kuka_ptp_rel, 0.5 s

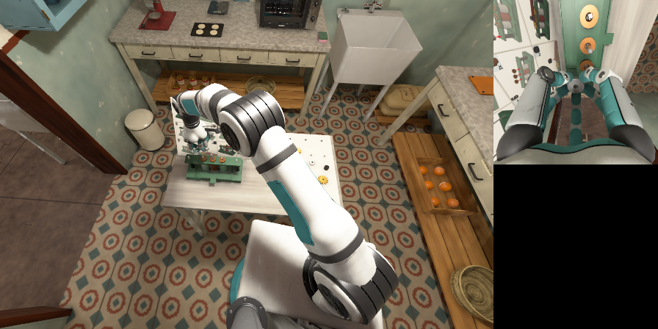R joints -50 57 70 0 54 -82, 487 513 160, 0 -1 -100, -67 74 0, 24, tips 0 -21 146, 21 -6 146, 12 16 146, -11 16 146, -19 -6 146. Torso joints 869. Base. Camera 8 204 926, 49 10 -87, 20 -98 0

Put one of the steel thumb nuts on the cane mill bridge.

PTP_REL {A1 -5.16, A2 7.81, A3 -10.67, A4 -0.26, A5 2.96, A6 -4.40}
GRIP(8.8)
SET_middle({middle_x 0.3, middle_y 1.3, middle_z 0.4})
SET_little({little_x 1.1, little_y 1.0, little_z 0.0})
